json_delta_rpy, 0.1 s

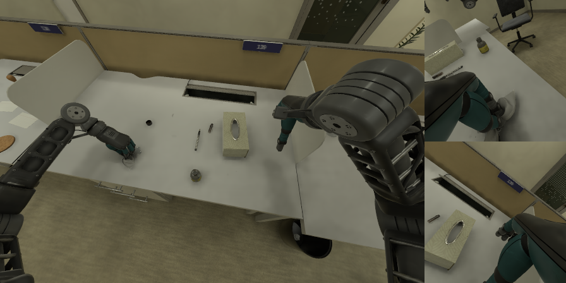R 495 -129 1001, 0 0 -100, 100 0 0, 96, tips 15 -12 123, 21 106 124, 4 106 125, -13 107 122. L 429 423 766, -14 -1 -99, 0 100 -1, 0, tips 15 -37 125, 21 -51 126, 4 -48 125, -12 -47 122. Base. Head 10 58. Camera 228 12 1320, 52 9 -85, 18 -98 0

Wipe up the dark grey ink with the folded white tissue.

{"left": {"position": {"x": 0.0, "y": -1.4, "z": 0.0}}}
